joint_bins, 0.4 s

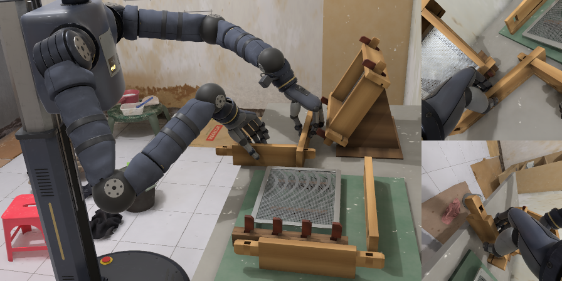R joints 21 33 -27 121 45 -76 -54, 502 -139 859, 54 -15 -83, 10 99 -11, 32, tips 15 23 125, 21 70 126, 4 70 125, -13 70 122, -28 72 109. L joints 81 11 -93 71 -124 55 -132, 646 -49 866, -1 0 -100, -92 39 1, 10, tips 13 -34 124, 17 -60 125, 3 -58 125, -12 -56 121, -28 -55 109. Torso joints 662. Camera 472 -1287 1413, -7 91 -41, 100 4 -8

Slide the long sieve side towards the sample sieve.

138 129 130 137 134 114 137 88 128 128 128 128 128 128 128 128 128 128 128 128 128 128 128 128 128 128 128 128 128 128 0 128 128 128 128 129 128 128 128 128 128 128 128 128 128 128 128
